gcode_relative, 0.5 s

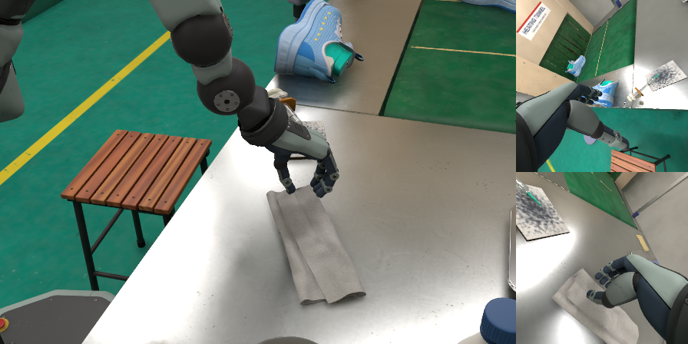R 452 -360 40, 1 0 -100, 97 -25 1, 23, tips 13 22 104, 18 57 105, 3 57 105, -10 57 102. L 434 -49 235, 0 0 -100, -100 0 0, 81, tips 13 10 103, 18 -89 104, 3 -89 105, -11 -90 102. Camera 130 -946 543, 32 75 -58, 90 -43 -5

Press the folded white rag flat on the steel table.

T1 G91 G1 X0.8 Y4.9 Z-16.8 A0.0 B0.0 C0.0 S22.8
